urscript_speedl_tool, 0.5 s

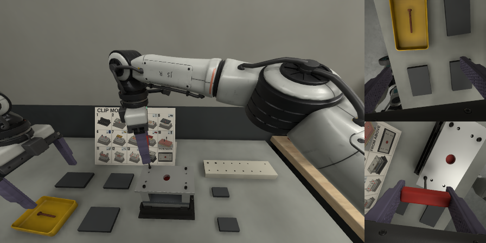R -121 292 300, 0 100 0, 26 0 -97, 75. L -400 350 231, 0 100 0, 3 0 100, 128. Base. Camera 527, 0 51 86, 100 0 0

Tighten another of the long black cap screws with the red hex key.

speedl(in_tool([0.002, -0.001, -0.002, 0.00, 0.00, 1.98]), a=5) # right
rq_move(125) # right
speedl(in_tool([0.000, 0.000, 0.000, 0.00, 0.00, 0.00]), a=5) # left
rq_move(0) # left
set_base([0.000, 0.000, 0.000])
